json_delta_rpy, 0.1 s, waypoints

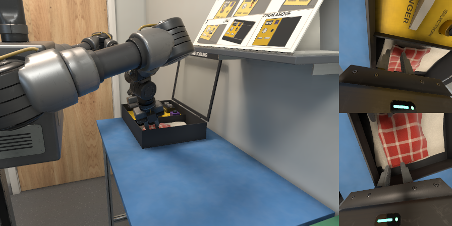R 465 153 65, 26 31 -91, 96 -3 26, 28. L 465 282 62, 15 -15 -98, 99 2 15, 28. Base. Camera 183 -763 434, 35 89 -30, 93 -36 1

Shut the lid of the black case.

{"right": {"position": {"x": -6.4, "y": -9.9, "z": 47.4}, "rotation": {"roll": -0.1, "pitch": -0.6, "yaw": 0.0}}, "left": {"position": {"x": -5.8, "y": -9.5, "z": 47.5}, "rotation": {"roll": 0.3, "pitch": -0.1, "yaw": -0.6}}}
